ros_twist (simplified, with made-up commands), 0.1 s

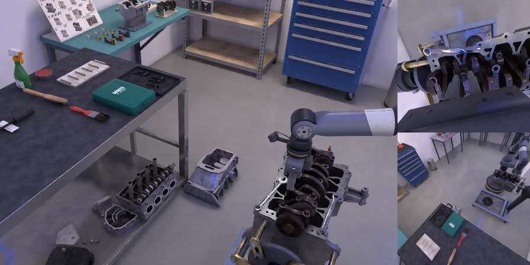R 628 185 1023, -1 0 -100, 9 -100 0, 22. Base. Camera 481 1103 1864, 37 -71 -60, -88 -47 2

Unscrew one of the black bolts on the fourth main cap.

twist: {linear: {x: 0.001, y: -0.003, z: -0.005}, angular: {x: 0.00, y: 0.00, z: -0.16}}
gripper: {position: 0.028}
cmd_vel: {linear: {x: 0.000, y: 0.000}, angular: {z: 0.00}}
